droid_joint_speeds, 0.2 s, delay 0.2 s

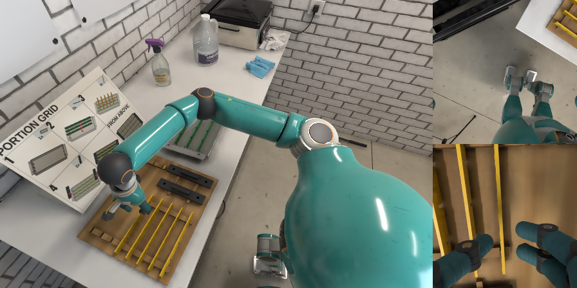R joints 122 45 -73 82 91 -93 82, 585 -55 83, 9 -3 -100, 95 -29 9, 20, tips 0 -19 146, 12 18 146, -12 18 146. L joints 168 85 -87 105 -46 115 -15, 367 236 355, 0 0 -100, 19 -98 0, 126, tips 0 75 145, 12 -74 147, -12 -74 147. Torso joints 330. Base. Camera 332 183 730, 5 -62 -79, -99 -10 2

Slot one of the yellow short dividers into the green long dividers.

[-0.12, -0.03, -0.03, 0.04, -0.10, 0.10, 0.04, 0.84, 0.000, 0.000, 0.000, 0.000, 0.000, 0.000, 0.000, 0.000, 0.000, 0.00, 0.01, 0.00, 0.00, 0.00, 0.00, 0.00, 0.00, 0.000, 0.000, 0.000, 0.000, 0.000, 0.000, 0.000, 0.000, 0.000, 0.000, 0.000, 0.000, 0.00]
